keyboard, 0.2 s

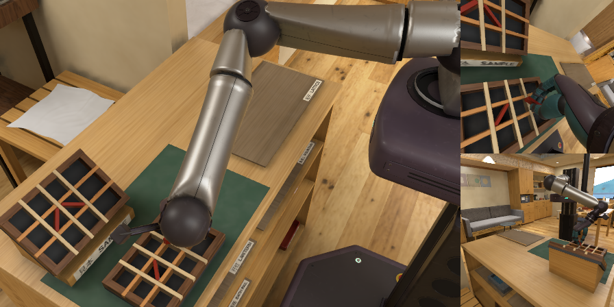R -107 747 474, 0 100 0, -25 0 97, 4, tips 16 37 125, 24 56 126, 7 56 126, -10 42 59, -21 40 54. Base. Camera 810, 0 73 69, 100 0 0

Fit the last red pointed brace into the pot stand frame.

> a6 f6 s9 q1 x4
